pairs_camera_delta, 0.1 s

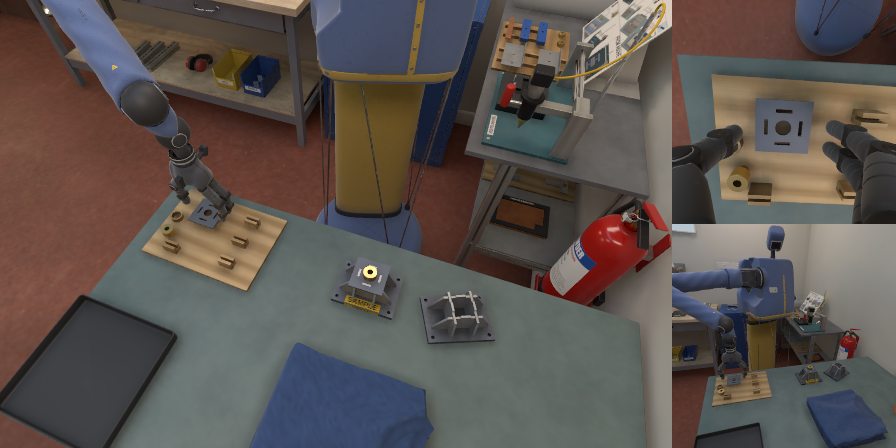R -367 -53 1115, 1 59 81, 93 30 -23, 105, tips 0 -65 177, 15 63 178, -15 63 178. Camera 941, 0 -58 -81

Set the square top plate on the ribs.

position x=+0 y=+2 z=+3 rotation rx=+0.0 ry=+0.3 rz=+0.4 grip=-10 thumb thumb_x=+0 thumb_y=+7 thumb_z=+0 index index_x=+0 index_y=-5 index_z=+0 middle middle_x=+0 middle_y=-5 middle_z=+0
